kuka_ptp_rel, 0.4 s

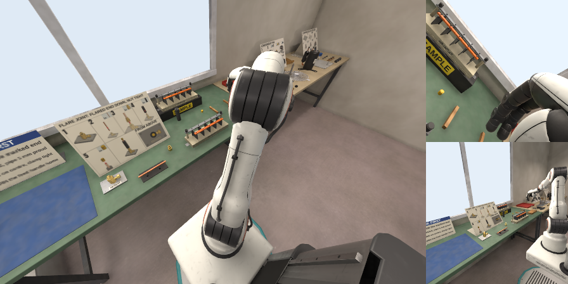R joints 62 16 90 39 55 -110, 507 -517 230, 24 -26 -94, 97 3 24, 32, tips 21 39 177, 33 93 178, 9 93 178, -14 57 94, -30 55 85. Torso joints 384. Base. Head -41 48. Camera 0 103 669, 50 -44 -74, -66 -76 0

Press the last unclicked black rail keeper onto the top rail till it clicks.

PTP_REL {A1 0.01, A2 -0.20, A3 0.12, A4 -0.08, A5 0.06, A6 0.07}
GRIP(32.6)
